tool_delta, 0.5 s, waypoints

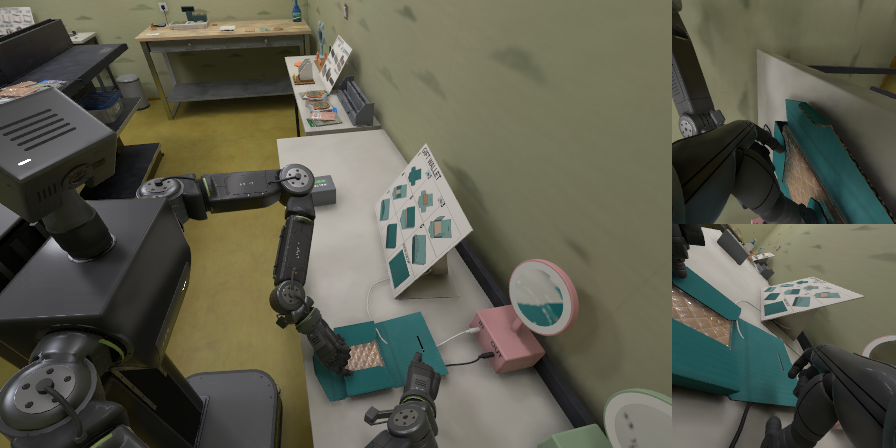R 176 727 286, 21 94 28, 29 -33 90, 32, tips 13 9 91, 13 70 92, 5 37 63, -8 34 55, -18 33 50. L 21 729 344, 69 71 14, -20 0 98, 49, tips 15 3 104, 12 -80 106, 5 -36 63, -8 -34 55, -18 -33 50. Base. Camera 759, 0 67 74, 100 0 0

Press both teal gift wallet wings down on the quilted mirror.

R581483497499514498500i499500500m500500500r500500500l500500500 L500500500500500500499t501500500i501503501m500500500r500500500l500499500 B500500500
